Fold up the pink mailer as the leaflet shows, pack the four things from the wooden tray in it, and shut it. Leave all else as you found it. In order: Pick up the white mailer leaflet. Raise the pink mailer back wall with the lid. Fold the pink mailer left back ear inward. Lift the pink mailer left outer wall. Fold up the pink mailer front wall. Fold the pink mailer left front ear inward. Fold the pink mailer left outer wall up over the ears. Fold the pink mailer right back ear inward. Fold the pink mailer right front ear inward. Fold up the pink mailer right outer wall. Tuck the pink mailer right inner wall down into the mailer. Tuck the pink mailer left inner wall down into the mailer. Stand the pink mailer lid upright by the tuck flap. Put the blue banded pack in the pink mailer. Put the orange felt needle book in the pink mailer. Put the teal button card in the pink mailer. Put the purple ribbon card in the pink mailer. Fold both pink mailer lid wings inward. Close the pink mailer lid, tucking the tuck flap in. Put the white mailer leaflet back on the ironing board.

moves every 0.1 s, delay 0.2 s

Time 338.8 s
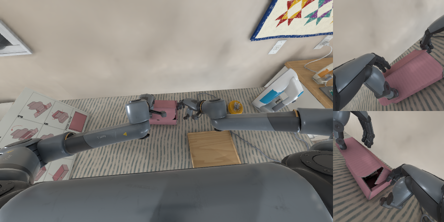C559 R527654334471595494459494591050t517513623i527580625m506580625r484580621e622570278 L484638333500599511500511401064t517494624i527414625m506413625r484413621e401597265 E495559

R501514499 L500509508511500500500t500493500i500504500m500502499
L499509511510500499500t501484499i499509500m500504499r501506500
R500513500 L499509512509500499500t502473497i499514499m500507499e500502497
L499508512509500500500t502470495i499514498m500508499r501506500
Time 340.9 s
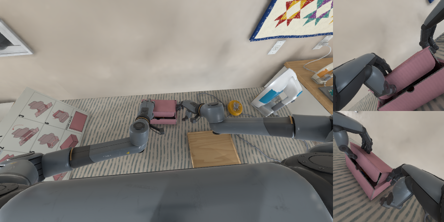C559 R526655335469595497460490591050t517513623i527580625m506580625r484580621e622573278 L484649338501590543497543410037t516482624i526429624m506428624r485431622e401602258 E495559

Ri500500501 L499504493493500500500t500512500i502483500m500485500r498479498
L499505493493500500500t500510500i502484499m500486500r499486499
L499506494494500500500i501488499m500489500r500495500
L499508495495500500500
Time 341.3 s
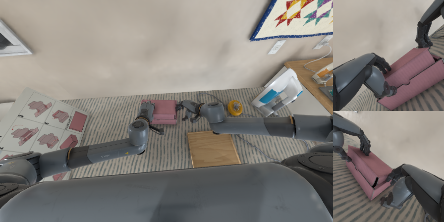C559 R526655334469595497460490591050t517513623i526579625m506580625r484580621e622573277 L484650333501594534498534406060t516491624i527414625m506414624r484414621e401601258 E495559

L499510495495500500500i500498500m500499500
Ri500501501 L499510496495500500500i500501500m500503500
L499509496496500500500t501500500i500503500m500505500r500502500
L500509497497500500500i499506501m500507500r500502500
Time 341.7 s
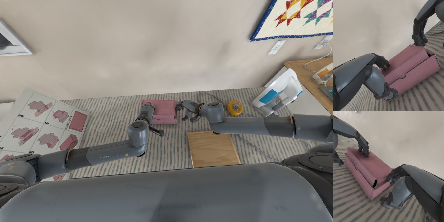C559 R526655334468595497460490591049t517513623i526579625m506580625r484580621e622573277 L484653330501596527497527404073t516494623i528406624m506404624r484411621e400601257 E495559

L500509499i499506501m500509500
Lm500509501
Li500503500m500509500
Ri500502500 L499503502i500502500m500508500
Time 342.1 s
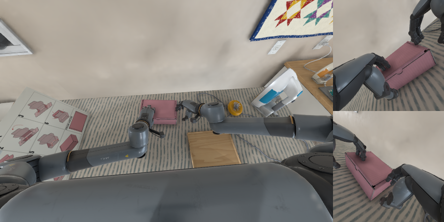C559 R526655334469595497460489591050t517513623i526579625m506580625r484580621e622573278 L484655328501597525497525403068t517494623i527411625m506408624r484413621e401602257 E495559

Lm500508500
hold
hold
hold
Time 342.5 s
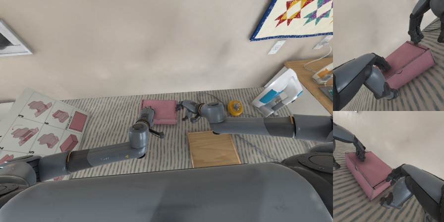C559 R526655334469595497460490591050t517513623i527580625m506580625r484580621e622573277 L484655328501597525497525403064t517494623i527413625m506413624r484413621e401602257 E495559

R502499500 L499489503
R506485500497501497500t500497500i500504501m500503500r500503500 L497474505498499500500t500496500i500503500m500505500r500503500e494491507
R514472504499502497500t500492500i501508500m500509500r499508500 L490464507497497499500t500494500i499505500m500506500r500505500e490485508
R525467504501503496500t500486500i501512499m500514500r499513500 L483461507495495499500t500494500i499505500r500505500e487482506
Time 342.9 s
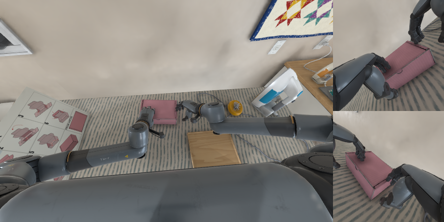C559 R527654333470595495460492591051t517513623i527582625m506580625r484580621e623569277 L484652328501597524497524403062t517494623i527414625m506417624r484413621e399600257 E495559

R537467504503505494500t500483500i501515499m500516500r499514500 L472457507493493499500t500495500i499505500m500504500r500505500e483477504
R547466506504508492500t500484499i501515499m500517500r499514500 L464453509491491499500t500495500i500505500r500505500e480471503
R551467508504509492500t500487498i501511499m500513500r499513500 L461454511489490498500t499500500i500501500m500500501e481469503
R550468509504508493500i501506499r499509500 L459454512489489498500t500493500i500504500m500502500e482467503
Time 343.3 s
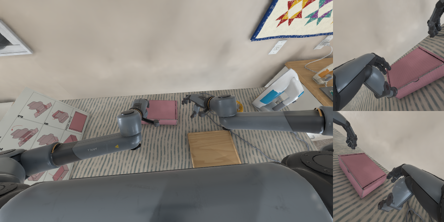C559 R541640336477597500466492594084t517497624i528597625m506597625r483595621e629551269 L474634331501599515507515401049t517487623i527420625m506423624r484420621e392590259 E495559

R549468509504508492500 L458453512489489499500t500499500i500501500m500501500
R550467509504508492500t500499500 L459453512489489499500t500494500i500504500m500502500
R551467509504508492500 L459453512489489499500t500501500i500499500m500499500
R547469508504508493500 L458453512489489498500i500499500
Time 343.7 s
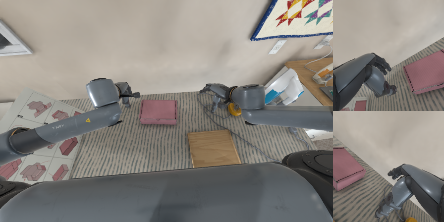C560 R563625340489599509477489597096t517487622i529606623m506607625r482607621e630533255 L456613335503600499523498403043t517483623i526423625m506424625r485422621e385575259 E495559

R529481505502505495500 L458453512489490498500i500499500
L462457511490491499500
R500501501 L477474507493494499500
R499501501500500500500 L492492503
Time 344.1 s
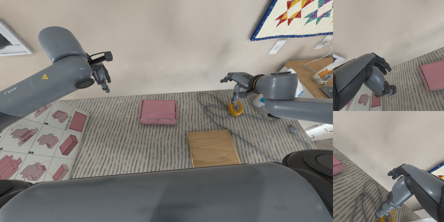C559 R580615343498599514485486598096t517487622i529606623m506607625r482607621e628525249 L438592340508598484537482409044t517484623i526423625m506423625r485422621e382565261 E495559

hold
hold
hold
hold
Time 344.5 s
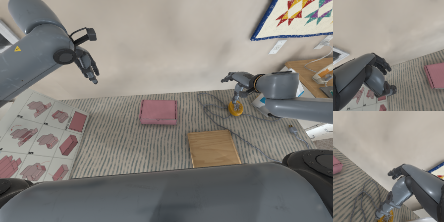C560 R579615343498599513485486598096t517487622i529606623m506607625r482607621e628525248 L434588340509598480540478411044t517484623i526423625m506423625r485422621e383563261 E495559

hold
L500502500
hold
hold
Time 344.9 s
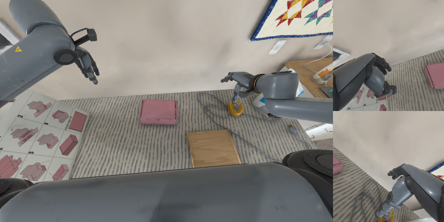C559 R579615343498599514485486598096t517487622i529606623m506607625r482607621e628525248 L434588340509598480540478411044t517484623i526423625m506423625r485422621e383564261 E495559

hold
L500500500 B496500502
B486500508
B472500517
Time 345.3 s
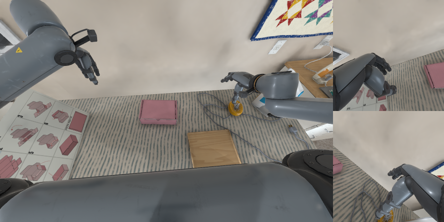C559 R579615343498599514485486598096t517487622i529606623m506607625r482607621e628525248 L434588340509598480540478411044t517484623i526423625m506423625r485422621e382564261 E495559

B459499526
L499496491 B449498533
B444498535
B443498534
